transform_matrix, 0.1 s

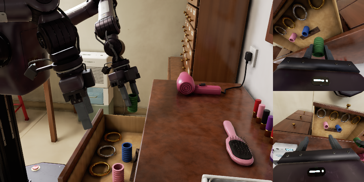R 435 -328 905, 25 7 -97, -26 97 0, 71. L 508 -36 820, 36 -26 -90, 60 80 1, 37. Camera 623 -855 1195, -11 92 -38, 99 13 1
right matrix: -0.933 -0.262 0.245 0.435 -0.253 0.965 0.067 -0.328 -0.254 0.000 -0.967 0.905; gripper: 0.071
left matrix: -0.717 0.595 0.362 0.508 0.536 0.803 -0.260 -0.036 -0.446 0.007 -0.895 0.820; gripper: 0.037

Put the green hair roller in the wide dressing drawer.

right matrix: -0.934 -0.262 0.245 0.436 -0.253 0.965 0.066 -0.328 -0.254 0.000 -0.967 0.905
left matrix: -0.712 0.609 0.350 0.496 0.546 0.794 -0.268 -0.037 -0.441 0.001 -0.898 0.792; gripper: 0.034
